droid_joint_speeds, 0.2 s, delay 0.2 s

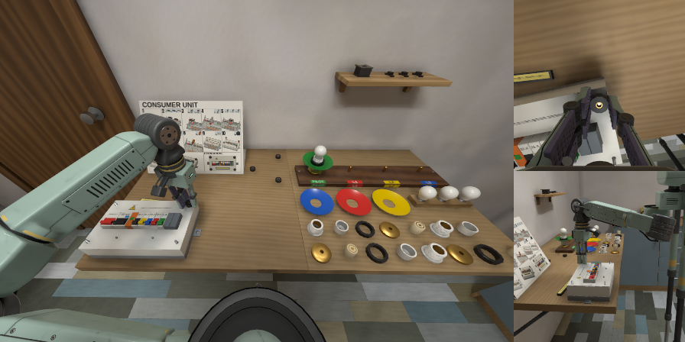R joints -91 98 74 118 75 100 165, 577 215 84, 0 -1 -100, -23 -97 1, 24. Torso joints 581. Base. Head 0 42. Camera 240 0 517, 74 0 -67, 0 -100 0

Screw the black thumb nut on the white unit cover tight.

[0.00, 0.00, 0.00, -0.01, 0.00, 0.00, 0.02, 0.72, 0.000, 0.000, 0.000, 0.00, 0.00, 0.00]
